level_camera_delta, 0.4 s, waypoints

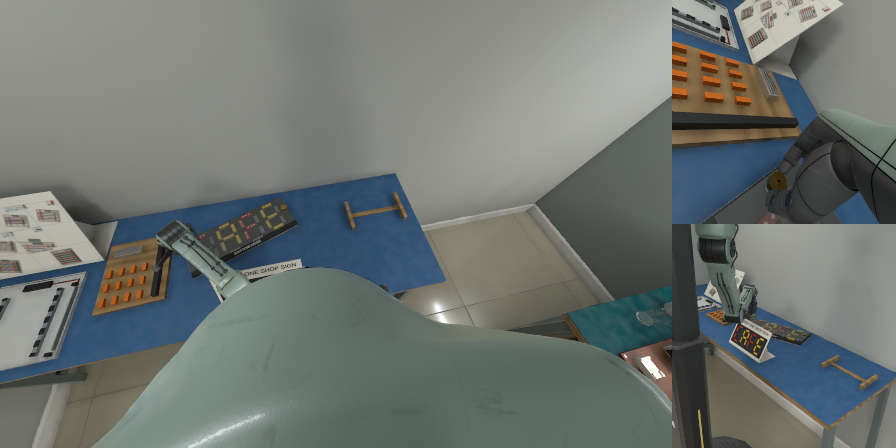R -586 805 352, -1 100 0, -86 -1 51, 13, tips 21 34 149, 21 79 151, 8 54 83, -13 51 75. Base. Camera 863, 0 86 51, 100 0 0

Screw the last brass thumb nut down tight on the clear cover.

R499501499500500500496t482504499i517495499m500500500r500500499 B500500500
